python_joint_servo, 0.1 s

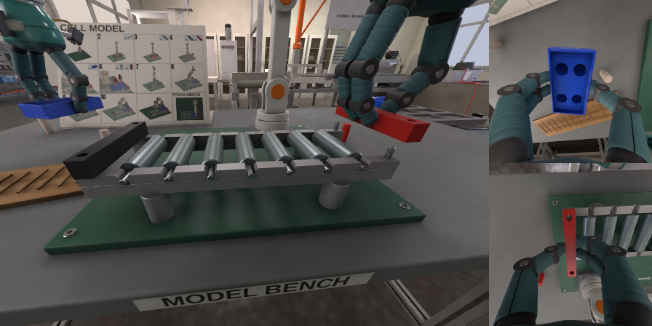R joints 99 67 -59 128 97 -92 -16, 392 -134 96, -1 5 -100, -18 98 5, 10, tips 0 -14 144, 12 13 146, -12 13 146. L joints 104 89 -80 99 -83 84 -64, 510 385 79, 1 6 -100, -14 -99 -6, 51, tips 0 34 145, 12 -34 147, -12 -34 147. Torso joints 398. Base. Head 3 30. Camera 188 6 137, 87 5 -50, 6 -100 0
right.servo_j([1.735, 1.162, -1.038, 2.228, 1.693, -1.614, -0.278])
right.gripper.move(0.010)
right.move_thumb(0.000, -0.014, 0.144)
right.move_index(0.012, 0.013, 0.146)
right.move_middle(-0.012, 0.013, 0.146)
left.servo_j([1.814, 1.553, -1.392, 1.731, -1.449, 1.469, -1.120])
left.gripper.move(0.051)
left.move_thumb(0.000, 0.034, 0.145)
left.move_index(0.012, -0.034, 0.147)
left.move_middle(-0.012, -0.034, 0.147)
torso.move(0.398)
base.move(0.000, 0.000, 0.000)
head.move(0.060, 0.522)

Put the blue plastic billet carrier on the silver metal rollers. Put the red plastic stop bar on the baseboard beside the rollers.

right.servo_j([1.745, 1.136, -1.045, 2.226, 1.688, -1.616, -0.236])
right.gripper.move(0.000)
right.move_thumb(0.000, 0.004, 0.136)
right.move_index(0.012, -0.002, 0.140)
right.move_middle(-0.012, -0.002, 0.140)
left.servo_j([1.861, 1.559, -1.413, 1.779, -1.433, 1.464, -1.342])
left.gripper.move(0.035)
left.move_thumb(0.000, 0.018, 0.142)
left.move_index(0.012, -0.021, 0.144)
left.move_middle(-0.012, -0.021, 0.144)
head.move(0.059, 0.520)
